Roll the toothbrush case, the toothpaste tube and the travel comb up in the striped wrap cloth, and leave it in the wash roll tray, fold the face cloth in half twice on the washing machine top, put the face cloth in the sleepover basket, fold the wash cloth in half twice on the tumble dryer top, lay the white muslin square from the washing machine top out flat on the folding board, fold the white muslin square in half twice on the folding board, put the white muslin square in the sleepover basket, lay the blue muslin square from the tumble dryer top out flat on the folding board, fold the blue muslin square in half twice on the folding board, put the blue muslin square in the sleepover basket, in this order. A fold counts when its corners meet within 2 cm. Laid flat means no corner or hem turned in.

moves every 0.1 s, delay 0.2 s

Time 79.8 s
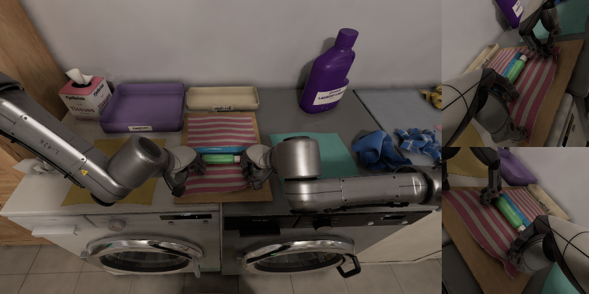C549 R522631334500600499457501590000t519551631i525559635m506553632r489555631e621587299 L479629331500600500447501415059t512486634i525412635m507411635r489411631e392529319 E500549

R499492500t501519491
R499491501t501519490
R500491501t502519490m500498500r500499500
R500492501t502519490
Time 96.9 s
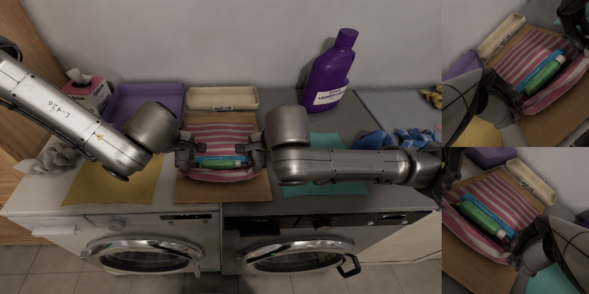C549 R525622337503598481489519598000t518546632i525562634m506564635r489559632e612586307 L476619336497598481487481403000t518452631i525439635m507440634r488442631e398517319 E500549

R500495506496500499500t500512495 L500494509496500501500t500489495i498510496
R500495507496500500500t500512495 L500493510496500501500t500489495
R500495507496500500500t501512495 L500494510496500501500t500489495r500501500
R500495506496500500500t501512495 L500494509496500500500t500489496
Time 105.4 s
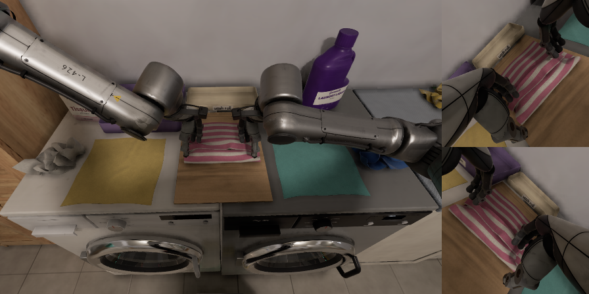C549 R520613349502598480478520596058t513514634i525588636m506588635r489588632e609578314 L479613350498598479477479405058t513486634i525412636m507412636r489411631e402509318 E500549

R499515491t498489499i500511500m500511500r500511500 L500515492t498511500i500489500m500489500r500489500
R499512496500500500500t498489499i500511500m500511500r500511500 L500512497t498511500i500489500m500489500r500489500
Rt498489500i500510500m500511500r500510500 L500505499t498511499i500490500m500489500r500490500
Rt498490500i500509500m500511500r500510500 Lt498510499i500491500m500489500r500491500
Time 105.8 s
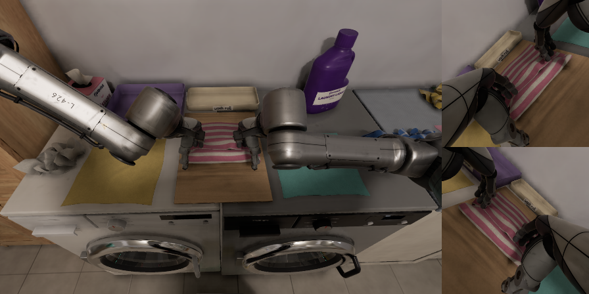C549 R519617345500599488476512596081t511503634i525600636m507599636r488600632e611583310 L480617345500599487474488404081t511497634i525400636m507400636r489400631e397516319 E500549

Rt499493499i500504500r500508499 Lt499507499i500496500r500492500
Ri500504499 Li500496499
hold
R500500500
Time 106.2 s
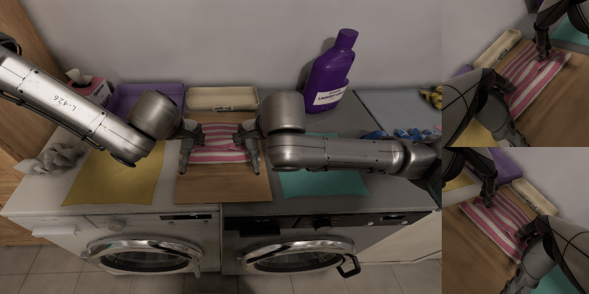C549 R518618344500599488476512596104t509491633i525610636m507612636r488612631e610584310 L480618345500599487474488404104t509509633i525390636m507388636r489388631e397518319 E500549

R501501500 L500501499
R501502499 L500502499
R500502499 L500502499
R500502499 L500502499
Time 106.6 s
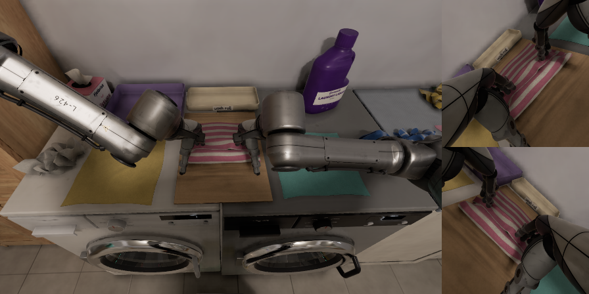C549 R519618344500599488476512596104t509490633i525613635m507612636r488613631e611584309 L480618345500599487474488404104t509510633i525387635m507388636r489387631e397518319 E500549

R500502499 L499503499
R501502499 L499503499
R500503499 L500502499
R500503499 L500502498
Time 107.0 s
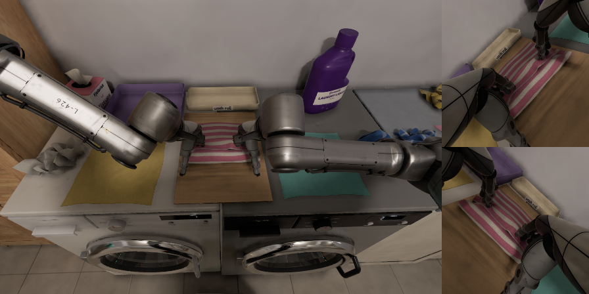C549 R519619345500599488476512596104t509490633i525613635m507612636r488613631e611585309 L480620345500599487474488404104t509510633i525387635m507388636r489387631e397519320 E500549

R500502499 L500502498
R501502499501500500500 L500502499
R500502499 L500503499501499500500
R500502499 L500503499
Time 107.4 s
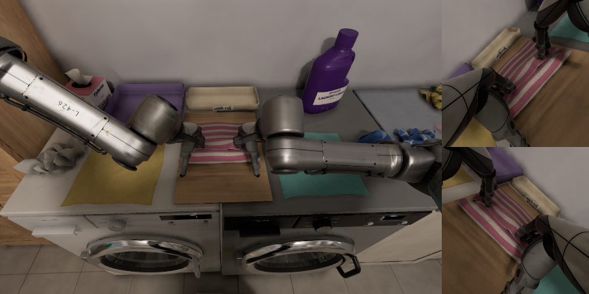C549 R519621345500599488476512596104t509490633i525613635m507612636r488613631e611585309 L480621345500599487474488404104t509510633i525387635m507388636r489387631e397520320 E500549

R500502499 L500502499
R500502499 L500501499
hold
hold
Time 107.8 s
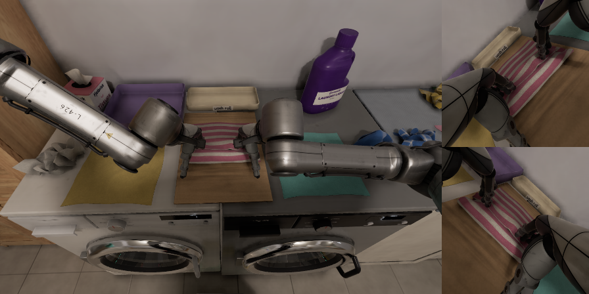C549 R519622345500599489476511596104t509490633i525613635m507612636r488613631e611586308 L480622345500599488475488404104t509510633i525387635m507388636r489387631e397522320 E500549

hold
R500499502499500500500 L500499503499500500500
R500499506 L500499507
R500499509499500500500 L500499509499501500500
R499500508498500500500 L500499508499501500500
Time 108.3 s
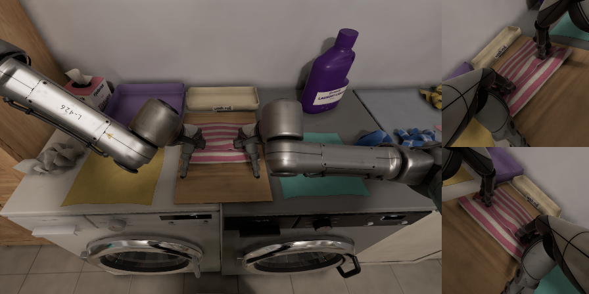C549 R519622345500599488476512596104t509490633i525613635m507612636r488613631e611586308 L480622345500599487475488404104t509510633i525387635m507388636r489387631e397522321 E500549

R499500507 L500498507499500500500e505495501
R499499508499500501500 L500498507498500500500e505494501
R500499508499500501500 L500499507e504496501
R500499508498500500500 L500499508498500500500e504497501
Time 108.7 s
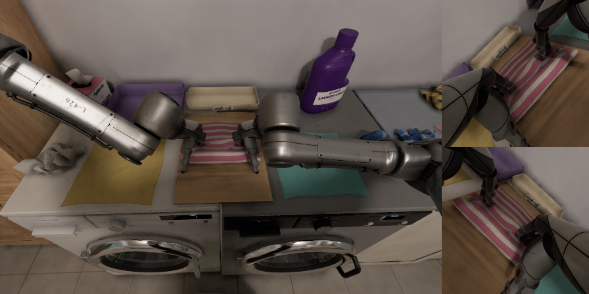C549 R519622349501599485476514596104t509490633i525613635m507612636r488613631e610585309 L480622349500599485474486404104t509510633i525387635m507388636r489387631e399520321 E500549

R499500508497500500500 L500500508498500500500e506497502
R499500509497500500500 L500501508497500500500
R500501508497500500500 L499501508497500500500
R501501508497500500500 L500501508497500500500
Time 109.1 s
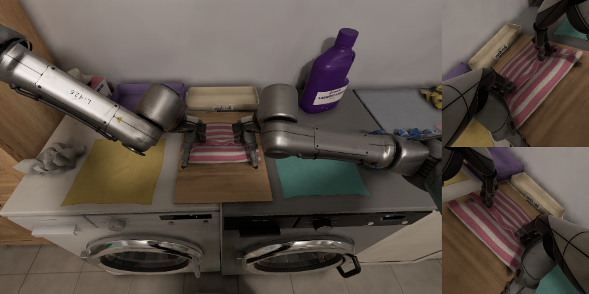C549 R518622353500598482476517595104t509490633i525613635m507612636r488613631e609584310 L480622353500598482474483405104t509510633i525387635m507388636r489387631e400518321 E500549

R500501508498500500500 L500500508497500500500
R500501508498500500500 L500500509497500500500
R500501508497500500500 L500501508
R500501508497500500500 L500502508498500500500
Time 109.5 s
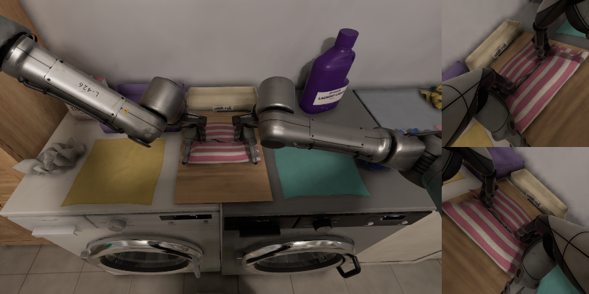C549 R518623356500597478476522595104t509490633i525613635m507612636r488613631e608583312 L480623356500597477474478406104t509510633i525387635m507388636r489387631e403517322 E500549

R500502508498500500500 L500502507497500500500
R500502507498500500500 L500502508
R500502507498500500500 L500502507498500500500
R500502506498500500500 L500502507498500500500
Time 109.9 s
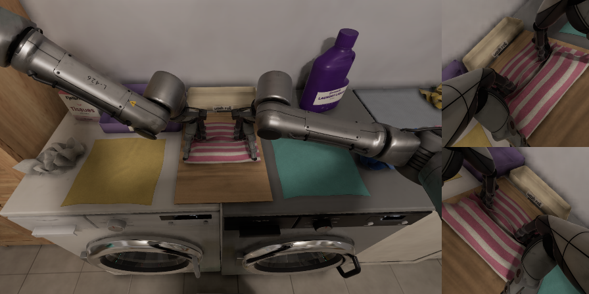C549 R519624360500596473475526593104t509490633i525613635m507612636r488613631e606582313 L480624360500596473474474407104t509510633i525387635m507388636r489387631e405516322 E500549

R500501504
hold
hold
L500499499
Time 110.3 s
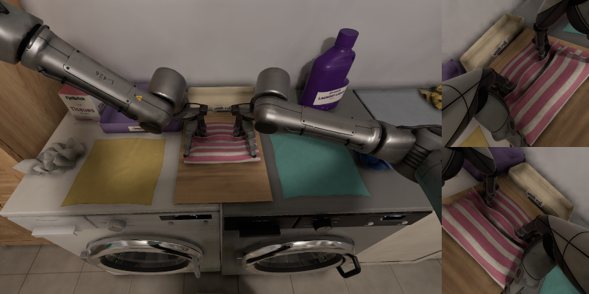C549 R519625363500596470475529593104t509490633i525613635m507612636r488613631e605582314 L480625363500595470474471408104t509510633i525387635m507388636r489387631e408516323 E500549

hold
hold
hold
R500488504 L498487504e506488498
R500478508 L495475508
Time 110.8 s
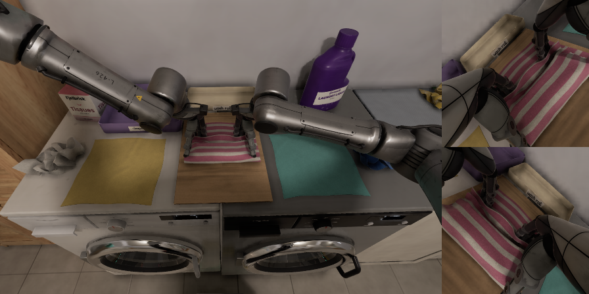C549 R518625363500596471475528593104t509490633i525613635m507612636r488613631e605582314 L480625363500596471474472408104t509510633i525387635m507388636r489387631e408516323 E500549

R500471504 L490469504500500500500
R500472496e501483506 L485471496
R498475490504501500500 L479477492501500500500
R497482486508502500500 L474484491503501501500
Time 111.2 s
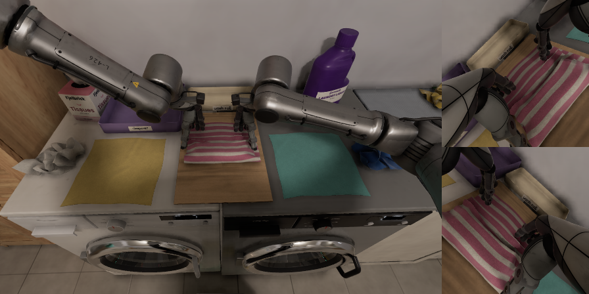C549 R518618365500596471476528593104t509490633i525613635m507612636r488613631e604578316 L478617365500596470474471408104t509510633i525387635m507388636r489387631e407509320 E500549

R494488482511503501500 L470490490504501501500
R494492480512504501500 L468492490504501501500
R493494480513504500500 L468494489504501500500e466507480
R493494480514504500500 L468494489504501500500e466509479
